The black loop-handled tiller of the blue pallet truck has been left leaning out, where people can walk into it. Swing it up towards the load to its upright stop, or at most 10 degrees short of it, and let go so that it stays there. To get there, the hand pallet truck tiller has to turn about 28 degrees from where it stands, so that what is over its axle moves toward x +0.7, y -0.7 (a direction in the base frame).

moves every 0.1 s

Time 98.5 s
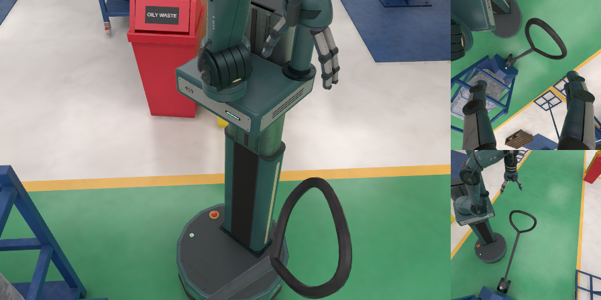C547 R531589384500600500575500434106t500437622i510562623m490562623e504562426

R499500502t500501500i500499500m500499500
R504505501500498502500t500509500i500491500m500491500
R512514500501496506500t500512500i500488500m500488500
R521523499502493509500t500511499i500489499m500489499
R527531499503491512500t500508499i500490499m500490499
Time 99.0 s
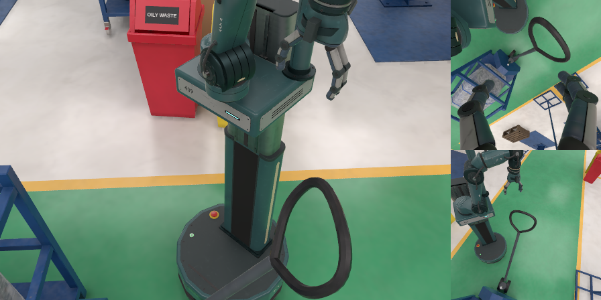C547 R537597384490599502579510440086t500449622i510550623m490550623e508563425

R530535499503489513500t500507500i500489500m500489500
R530536499503489513500t500506500i500489500m500489500
R528536499503489513500t500506500i500495500m500495500
R526537498502489514500t500507500i500496500m500496500
R526538498502489513500t500499500
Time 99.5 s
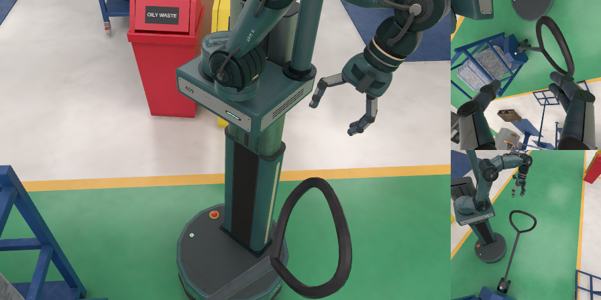C547 R551615382466594503584532456067t500457622i510539623m490539623e525567417

R526539499503489513500t500504501i500492500m500492500
R524539498503489513500t500501500i500499500m500499500
R522540498503490513500t500504500i500497500m500497500
R520541498502490513500i500502500m500502500
R518542498502489513500i500502500m500502500
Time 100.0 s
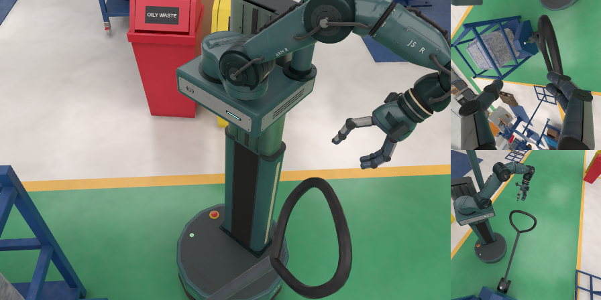C547 R566639380440580498578558477060t500461623i510536623m490536623e548579412

R515543498503489513500
R512544498503489513500
R507545497503489513500
R501544497503489513500
R495538498502491511500
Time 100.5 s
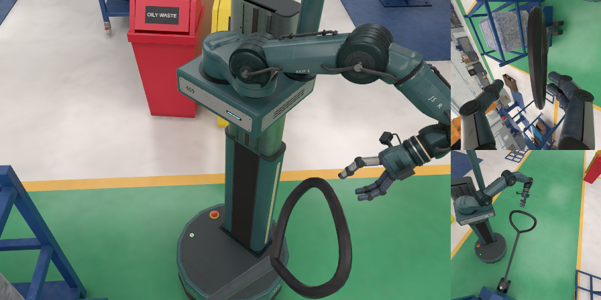C547 R570661379424564490565576494062t500461623i510537623m490537623e566600410

R492529499501493508500
R492517500501495504500
R495506500
hold
hold
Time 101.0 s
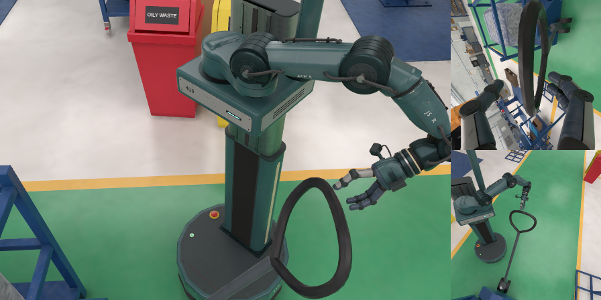C547 R568669378420558485559581500062t500461623i510537623m490537623e569606410

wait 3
R496499501
hold
R497499501
hold
hold
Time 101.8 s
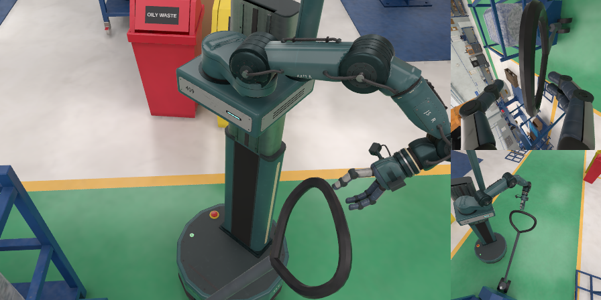C547 R568669378420558485559581500062t500461623i510537623m490537623e569605410

R487507499t500508500i500492500m500492500
R475515496t500511500i500488500m500488500
R467518495t500511500i500488500m500488500
R465516495t500503500i500498500m500498500
R470509496t500512497i500491498m500491498
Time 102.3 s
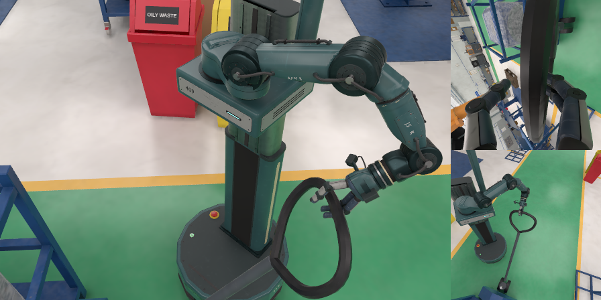C547 R554677376420558485559581500041t500471623i510527623m490527623e563604406

R477501498t500504499i500497499m500497499
R481495500501500499500t500513497i500490498m500490498
R481491500501500498500t500499501i500501501m500501501
R472486500500501497500m500500501
R461480499500501495500i500499501
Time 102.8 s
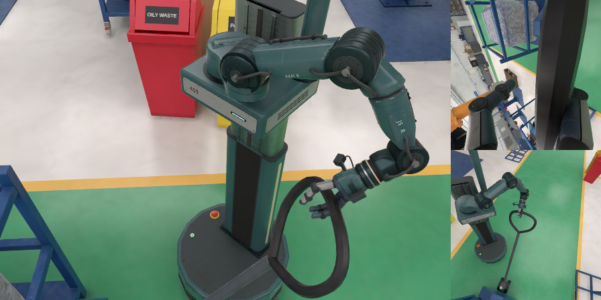C547 R547674375421559484560580500036t500477622i510529623m490528623e557598405

R454477499501501494500i500495501m500496501
R452477499501501493500i500493501m500494501
R453478498501501493500t500499500i500491500m500493500
R507506502500500501500t500497500i500493500m500494500
R523514503i500493500m500494500
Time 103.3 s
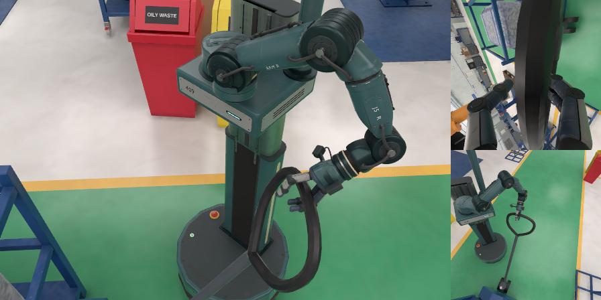C547 R536668375423562485562578500035t500475622i510525624m490525624e547589404

Ri500499500m500499500
R503500499i500502500m500502500
R502500499
R498498500t500502500i500500499m500500499
R489494500500499498500m500499500
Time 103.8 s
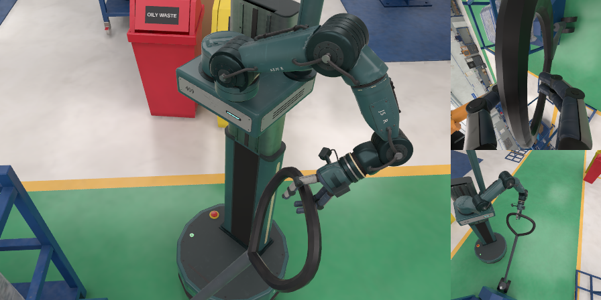C547 R539670374423561485562578500036t500474622i510524623m490525623e550592404

R482490499500500496500i500499500
R483491499501500496500m500499500
R486493499501500497500
R485493499500500498500
R480491499500500498500
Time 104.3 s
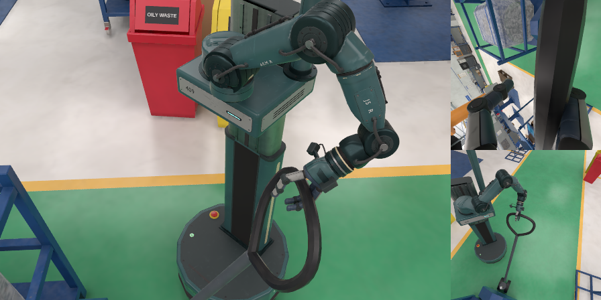C547 R533666373427566484567574501037t500475622i510527623m490526623e542585405

R470486499500501497500
R496500502500500499500t500498500i500496500m500498500
R502505502m500496500
Rm500498500
Ri500499500
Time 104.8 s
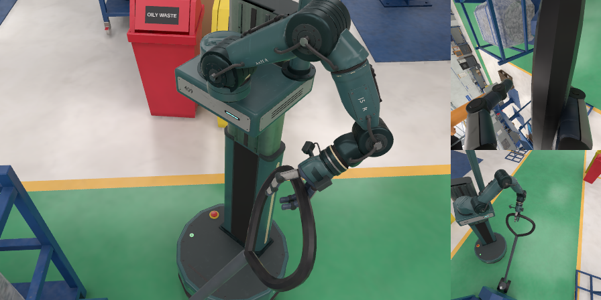C547 R530666374427566484567574501037t500474622i510525623m490525623e541584405

hold
R502500500500500500500t500502500
R500498501500501500500t500504499i500497499m500497499
R497497502500502500500t500502500i500499500m500499500
R491495501
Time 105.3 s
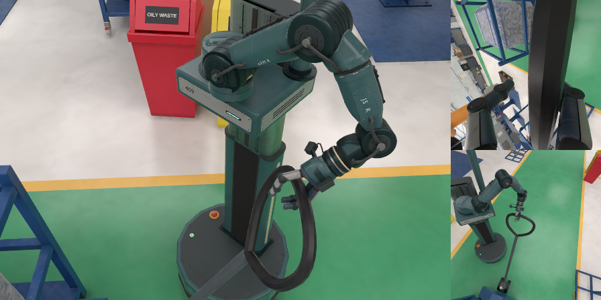C547 R531665374426566486567575500033t500476622i510524623m490524623e541585405

R484493500500500498500
R476489500500500497500
R465485500500501497500i500496500m500497500
R498501502500500499500t500498500i500496500m500497500
R507507502i500494500m500496500
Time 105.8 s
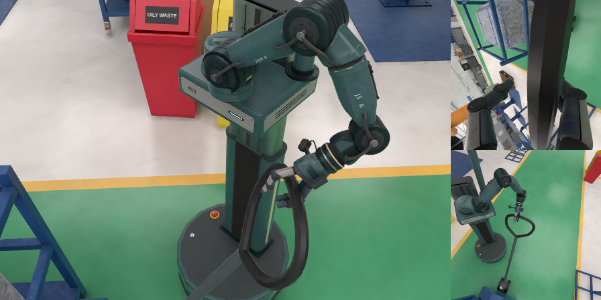C547 R527663373426566485566575500036t500476622i510527623m490527623e537582405

Ri500497500
Ri500499500m500499500
Ri500501500m500501500
R503499501t500501500i500499500m500499500
R498496501t500505499i500496499m500496499
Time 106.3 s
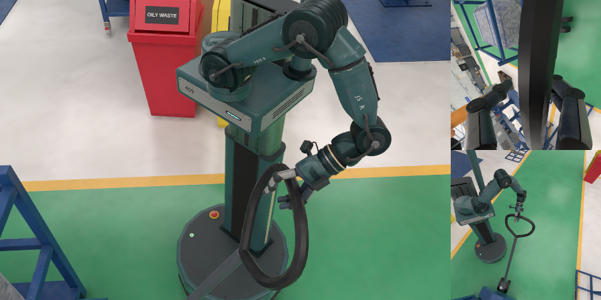C547 R529665373427567485568574501036t500474622i510525623m490525623e539583405

R491494501500500499500t500501500i500499500m500499500
R485493501
R480492500501500498500
R473489500501501497500m500499500
R462485499500501496500i500495500
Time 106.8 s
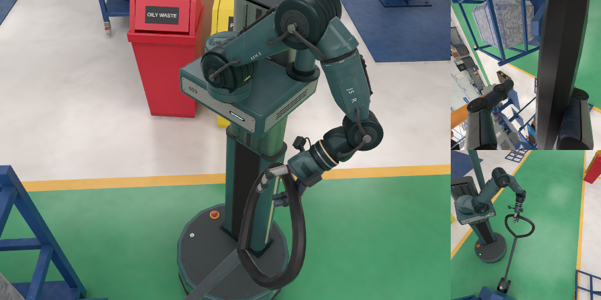C547 R524661373429568485569572501039t500475622i510529623m490528623e533579406

R453483499501501494500i500493500m500494500
R449482499501501493500i500491500m500493500
R449483498501501493500i500490500m500492500
R450484498501501493500i500489500m500491500
R450485498501500493500i500489499m500491500
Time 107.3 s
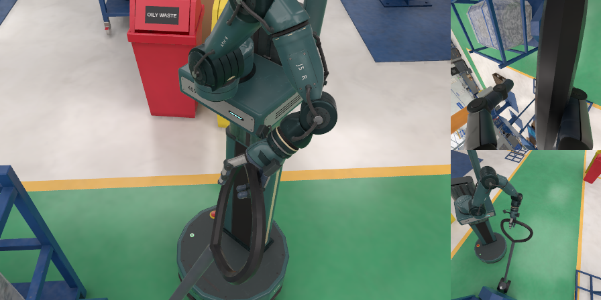C547 R505654372434574485574567501037t500475622i510527623m490526623e513570411

R449486498501500493500i500489499
R448487498501501493500m500492500
R447488498501501493500i500490500m500492500
R447488498501500493500
R446489498501500493500
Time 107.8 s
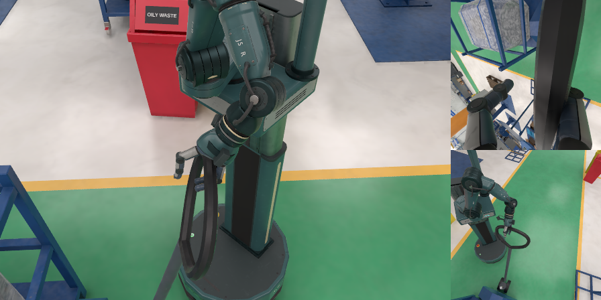C547 R482646370442580486581559502033t500475622i510523623m490523623e494565419

R447491498501501493500
R447492498501501494500i500493499
R447493498501500494500
R447494497501500493500m500495499
R447495497500501493500
